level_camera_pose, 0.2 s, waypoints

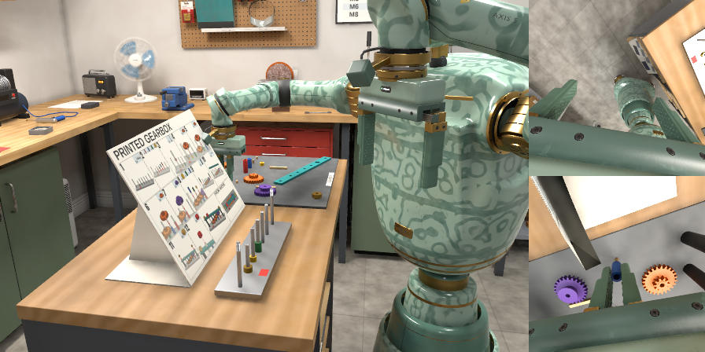R -120 427 1294, 0 100 0, -95 0 30, 14. L 173 195 622, 0 100 0, -47 0 88, 110. Base. Camera 490, -1 31 95, 100 3 0
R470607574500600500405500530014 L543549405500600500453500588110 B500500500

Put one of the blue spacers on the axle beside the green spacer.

R471601573500600500405500530000
